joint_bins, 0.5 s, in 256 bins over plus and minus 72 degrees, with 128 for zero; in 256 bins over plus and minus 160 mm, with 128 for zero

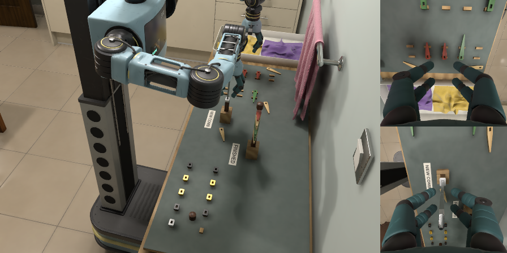R joints 84 10 -89 102 84 -91 89, 365 53 170, 0 0 -100, 100 5 0, 27, tips 19 -22 131, 19 21 131, -19 21 131, -19 -21 131. L joints 71 92 -79 114 -93 82 -153, 381 424 150, 0 0 -100, -100 -7 0, 35, tips 19 25 131, 19 -25 131, -19 -25 131, -19 25 131. Torso joints 709. Base. Camera 527 -1064 976, -20 73 -66, 96 27 2

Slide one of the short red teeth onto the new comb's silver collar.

130 151 128 145 131 128 122 62 128 128 128 128 128 128 128 128 128 128 128 128 126 127 128 129 128 127 163 75 128 127 128 128 128 128 128 128 128 128 128 128 126 128 128 128
